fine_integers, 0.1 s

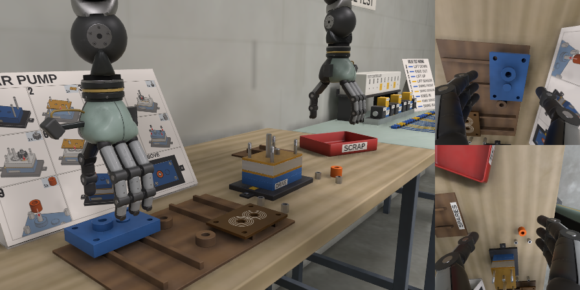R 414 -234 143, 0 0 -100, -100 1 0, 103, tips 0 -61 145, 23 59 147, 0 59 147, -23 59 147. L 470 418 84, 0 0 -100, 100 -1 0, 102, tips 0 61 145, 23 -59 147, 0 -59 146, -23 -59 146. Base. Camera -32 738 287, 65 -73 -21, -75 -66 -1
41382,-23445,14256,-22074,22320,36,10278,0,-6123,14494,2303,5915,14675,0,5925,14676,-2303,5937,14677,46979,41760,8442,-22371,-22048,52,10208,0,6068,14487,2303,-5910,14656,0,-5910,14642,-2303,-5911,14642,0,0,0

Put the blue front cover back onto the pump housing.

41384,-23430,14267,-22080,22324,36,10353,0,-6172,14480,2303,5901,14665,0,5911,14666,-2303,5923,14667,46999,41678,8024,-22382,-22052,35,10303,0,6101,14480,2303,-5944,14651,0,-5944,14636,-2303,-5946,14637,-6,-4,-1
